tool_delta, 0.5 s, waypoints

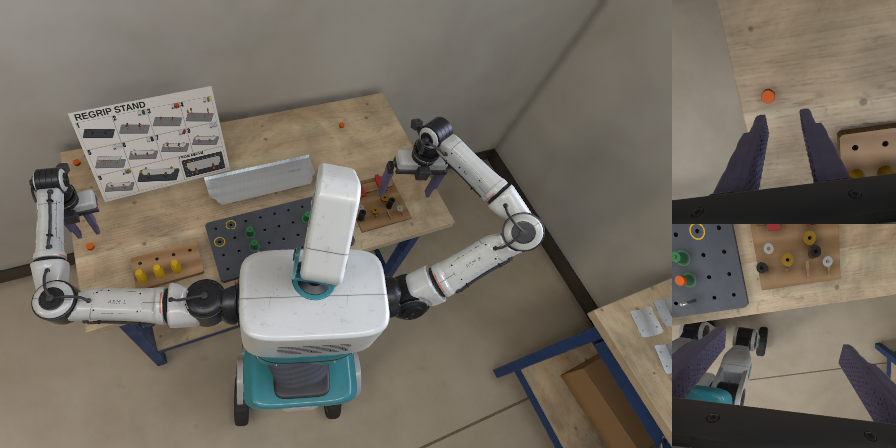R 357 1035 700, 0 100 0, 100 0 8, 128. L -542 1233 604, 1 100 0, 93 0 36, 36. Base. Camera 1328, 13 87 48, 99 -15 0

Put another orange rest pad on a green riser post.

L506474557501501500500 B500500500
